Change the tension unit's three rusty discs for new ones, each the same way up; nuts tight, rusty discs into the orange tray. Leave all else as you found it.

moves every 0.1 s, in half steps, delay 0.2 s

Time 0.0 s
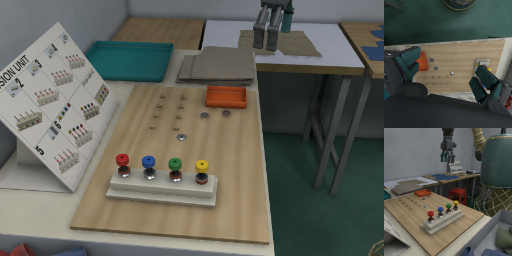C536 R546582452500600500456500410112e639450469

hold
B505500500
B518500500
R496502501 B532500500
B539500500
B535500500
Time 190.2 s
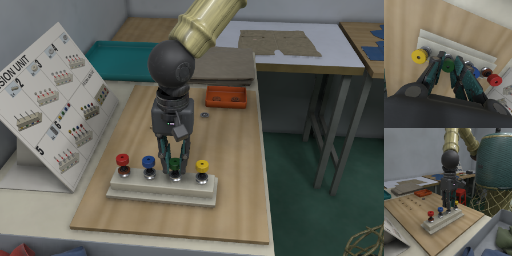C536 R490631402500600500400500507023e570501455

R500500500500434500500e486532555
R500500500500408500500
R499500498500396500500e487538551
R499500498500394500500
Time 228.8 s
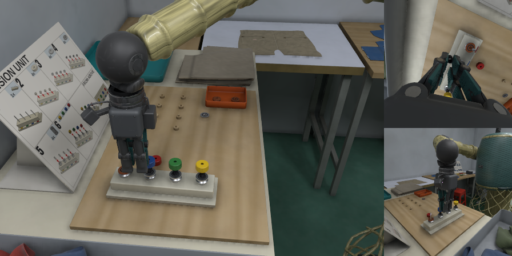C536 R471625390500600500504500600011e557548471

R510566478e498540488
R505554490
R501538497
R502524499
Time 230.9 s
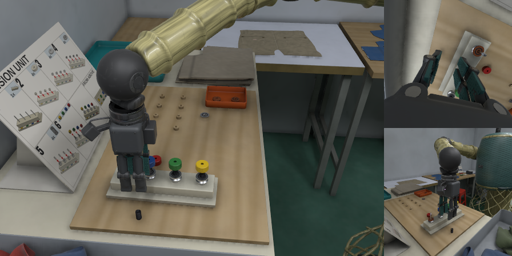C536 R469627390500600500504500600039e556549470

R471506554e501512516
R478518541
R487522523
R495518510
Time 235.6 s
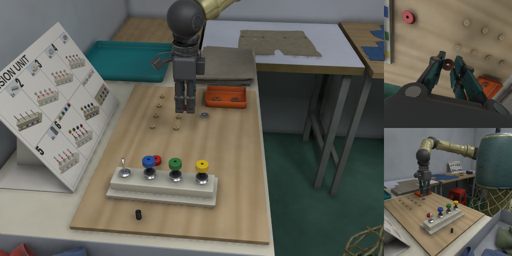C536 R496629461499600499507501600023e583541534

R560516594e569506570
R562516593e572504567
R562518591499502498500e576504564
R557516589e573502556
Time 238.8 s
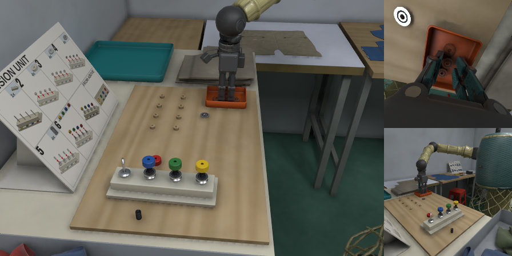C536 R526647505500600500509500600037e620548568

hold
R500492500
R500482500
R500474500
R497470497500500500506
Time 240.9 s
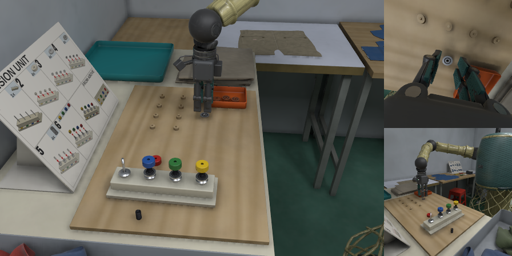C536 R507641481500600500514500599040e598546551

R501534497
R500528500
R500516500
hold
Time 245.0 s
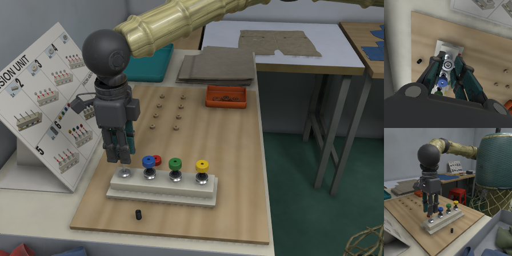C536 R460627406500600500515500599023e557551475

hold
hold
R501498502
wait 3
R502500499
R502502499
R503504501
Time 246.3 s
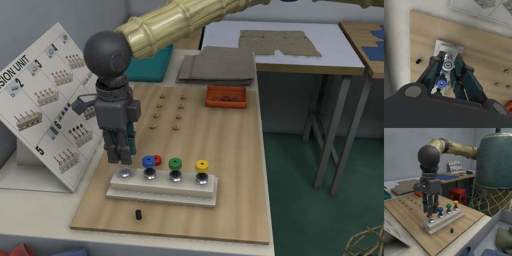C536 R460628406500600500515500599023e557552475

hold
hold
R502500499
hold
R500506500
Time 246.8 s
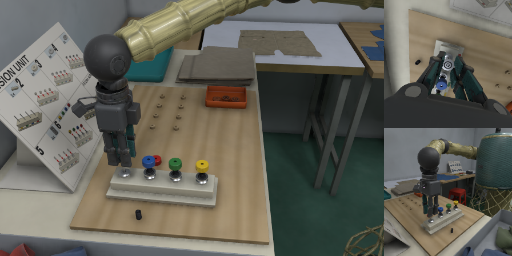C536 R460630406500600500515500599023e557552475

R500516500
R500526500
R500530500
R500528500
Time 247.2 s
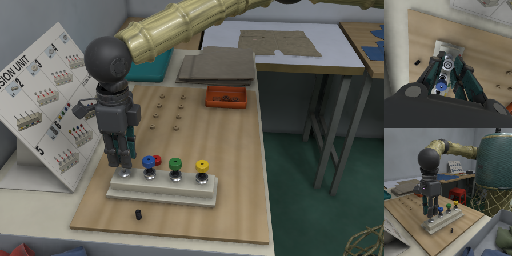C536 R460631406500600500515500599023e557553475

R500520500
R500510500
R500504500
R502500499500500500514
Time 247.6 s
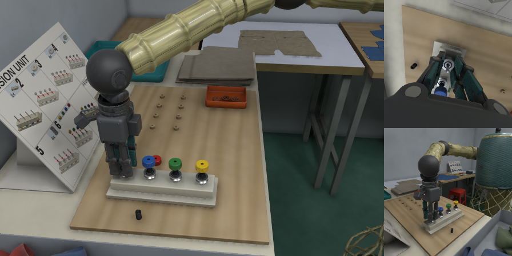C536 R460637406500600500515500599023e556556474

R502500499
hold
R500500500
hold
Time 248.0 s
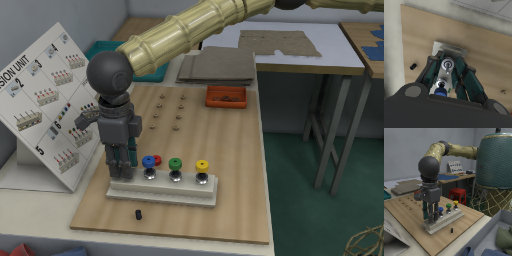C536 R460638406500600500515500599037e556556474

hold
R500488500
R502474499e502490506
R500458500e502484506
R500448500e504474505
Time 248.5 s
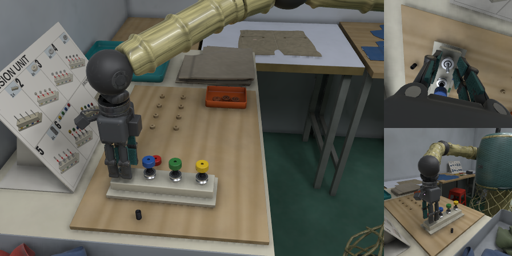C536 R460636406500600500515500599037e556556474

R501446502e504472505
R503456497500500500493
R508466485
R514476466
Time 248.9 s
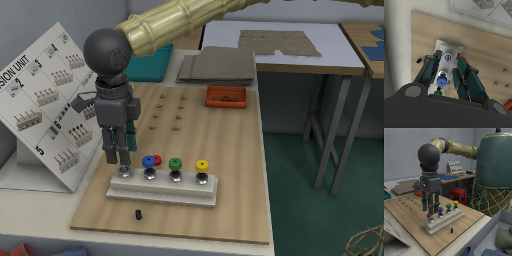C536 R460626406500600500515500599037e557551476

R526504439
R535532421
R535556421e492528463
R527564434e494538468
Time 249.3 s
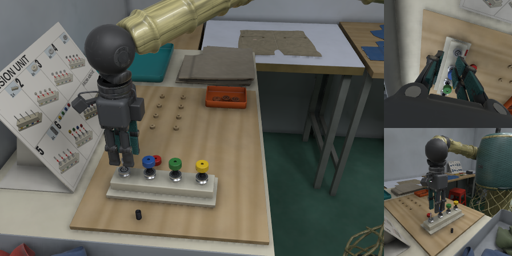C536 R464624396500600500515500599030e557547473

R522562451e496534474
R517552467e496530480
R510538480
R505526490
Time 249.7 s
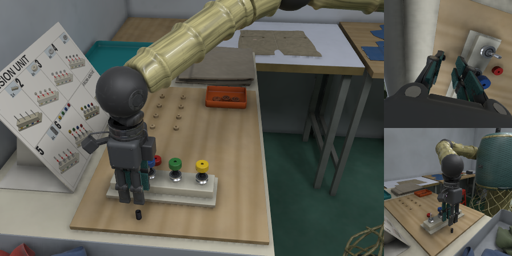C536 R470636384500600500515500599030e555554465

R501510497
hold
hold
hold
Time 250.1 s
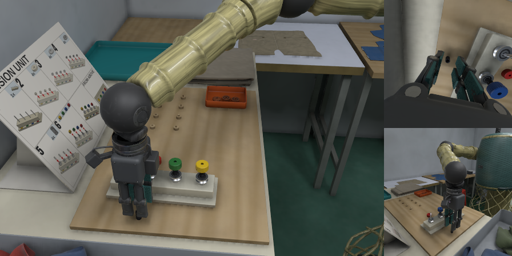C536 R471641382500600500515500599030e555557463

R498510501
R497520499
R499528498
R500528500
R501522502
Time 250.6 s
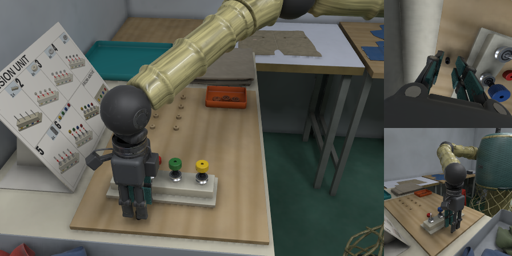C536 R471643382500600500515500599030e555558463

R501514502
R500506500
hold
R500500500500500500477
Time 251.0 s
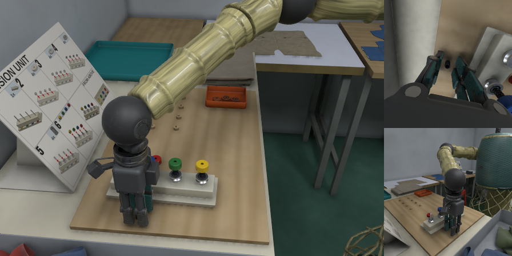C536 R471648382500600500515500599030e555561462

hold
hold
hold
hold
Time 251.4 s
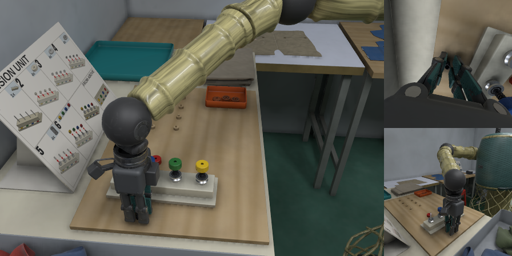C536 R471649382500600500515500599005e555561462

hold
R500488500
R500474500e499490509
R500462500
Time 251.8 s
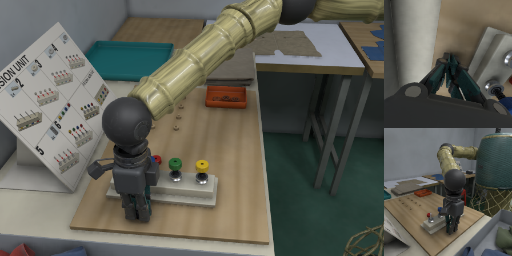C536 R471649382500600500515500599005e555561462

R499458503
R496454508
R494448515
R487438532e502472520
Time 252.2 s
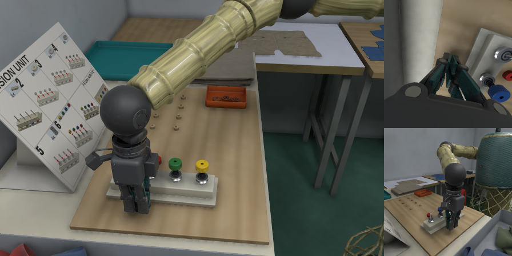C536 R470642382500600500515500599004e555557463

R480432547e505472528
R474440557e506478532
R472452562e506482530
R473474559
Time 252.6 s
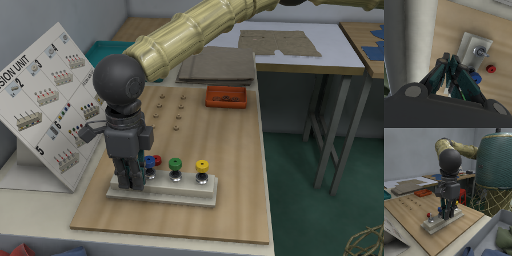C536 R468629388500600500515500599004e556551468

R476490554
R481502544
R486508534
R492512520
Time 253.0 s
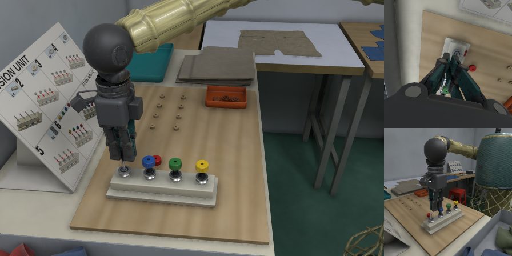C536 R462622401500600500515500599004e557548473

R497512509
R499510503
R501506502
hold
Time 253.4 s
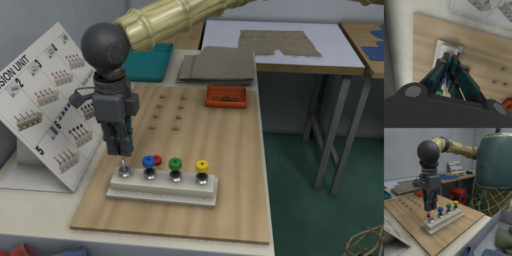C536 R460624406500600500515500599004e557549475

hold
R500500500
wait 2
R501500497
R503502497
R503506497
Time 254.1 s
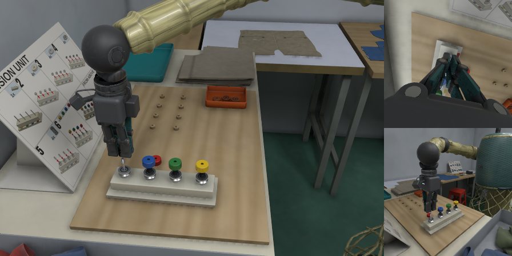C536 R460625406500600500515500599004e557550475

R500508500
R500508500
R500506500
R500506500
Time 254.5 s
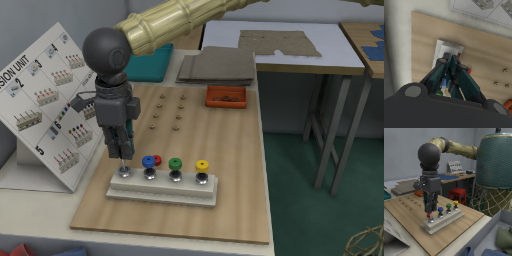C536 R460627406500600500515500599004e557550475

R500506500
hold
hold
hold
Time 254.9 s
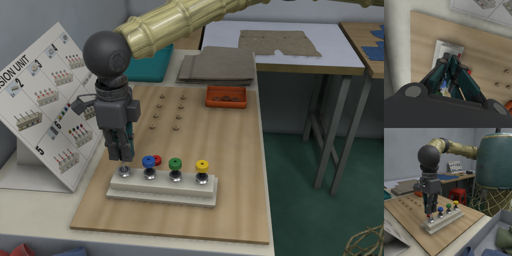C536 R460628406500600500515500599004e557551475

R500510500
R501520502
R500526500
R500524500
R502520499
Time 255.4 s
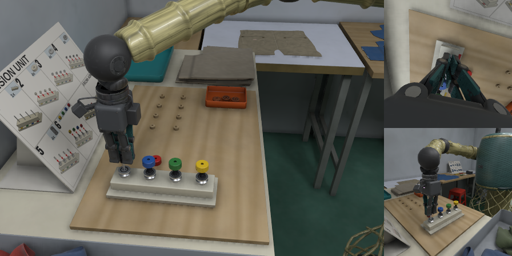C536 R460630406500600500515500599004e557552475

R500514500
hold
R500502500500500500518
hold
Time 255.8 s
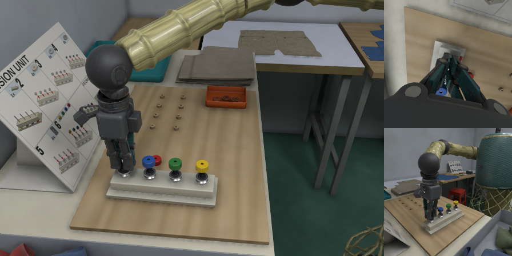C536 R460635406500600500515500599004e556554474

hold
hold
hold
hold
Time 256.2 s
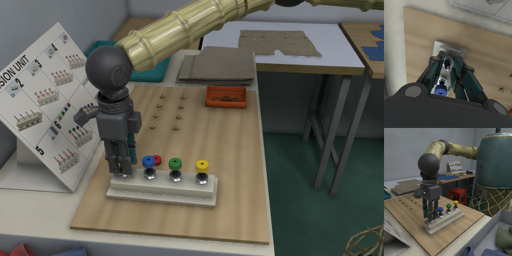C536 R460635406500600500515500599024e556554474

R500484500
R500468500
R500454500e504478505
R503450501500500500518e502480508
R509454514500498500500
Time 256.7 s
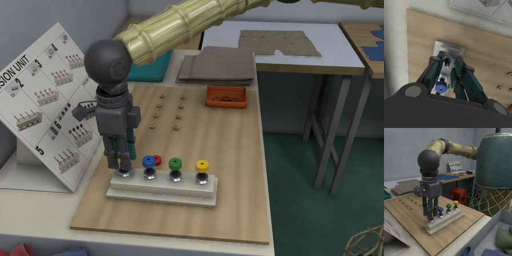C536 R460631406500600500515500599024e557552474

R521468531500496500500
R539494555500494500500
R552522569499492498500e525492595
R552550567499492498500e523514589
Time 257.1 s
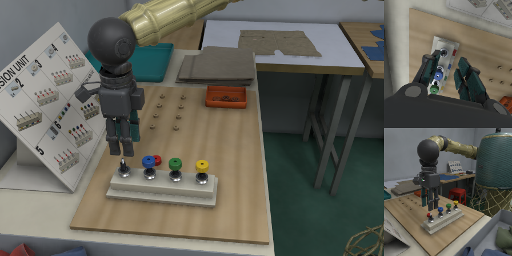C536 R463623410499600500513500599042e558547480

R543566555499492498500e519528572
R533566537499494498500
R524556528500496500500
R514540518
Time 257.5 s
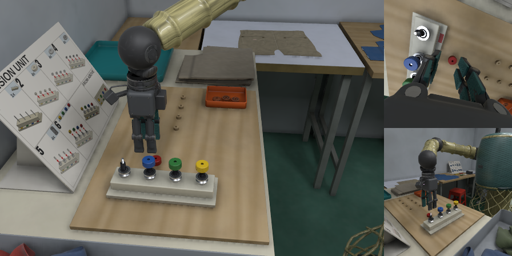C536 R473633424500600500507500600042e563548498

R507526508499498498500
R503512501
hold
hold
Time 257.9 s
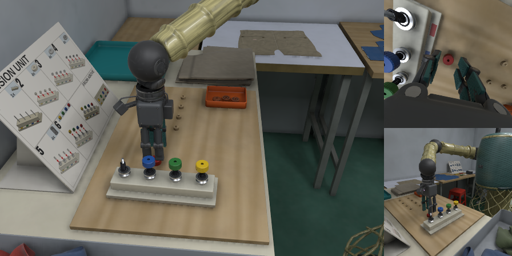C536 R476641427500600500505500600042e564551502

hold
R500510500
R500522500e497518499
R500530500e497524499
R500530500
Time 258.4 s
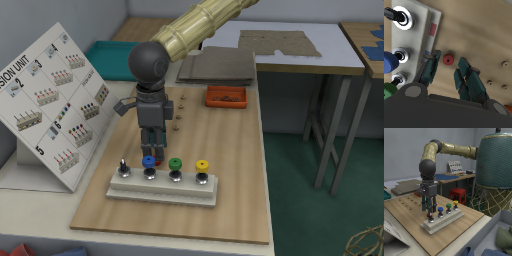C536 R476642427500600500505500600042e564552502

R502524499
R502514499
R500508500
hold
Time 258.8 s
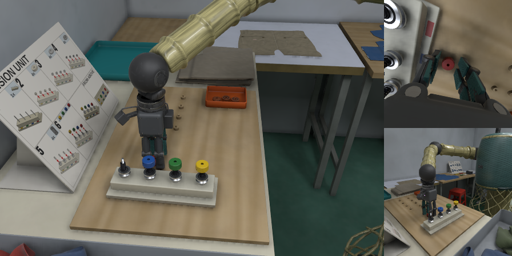C536 R476648427500600500505500600042e563556502

R500500500
R500498500500500500476
hold
hold
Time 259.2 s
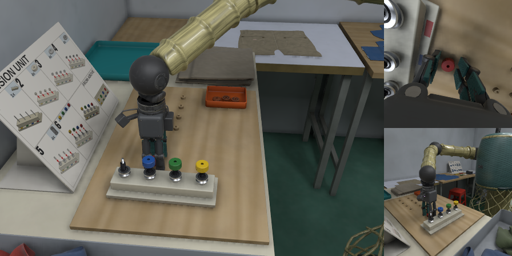C536 R476649427500600500505500600042e563556502

hold
hold
hold
R502488499
R502474499
